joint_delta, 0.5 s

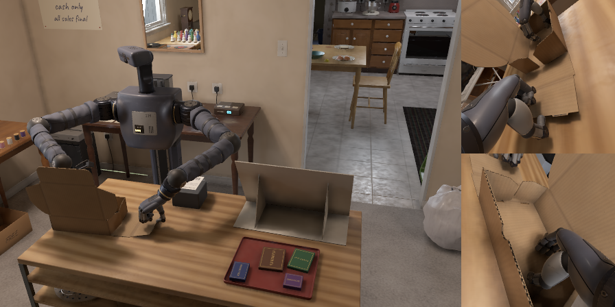R joints 90 37 -101 89 80 -43 16, 612 -93 17, 1 0 -100, 75 66 0, 47, tips 13 14 124, 20 76 125, 4 76 125, -13 77 121, -28 80 110. L joints 80 48 -87 78 112 -51 -50, 617 207 16, 10 -5 -99, -36 93 -8, 11, tips 15 -17 108, 21 -42 64, 7 -44 74, -10 -40 66, -21 -39 60. Torso joints 650. Base. Camera 1845 806 945, -88 -20 -43, -21 98 -3

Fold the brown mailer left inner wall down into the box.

R479498492489493520492485t502509499i501498500m500499500l500500500 L482507550514550520475496t501496498i500500500m500500499r500500500l501500500 T499 B500500500
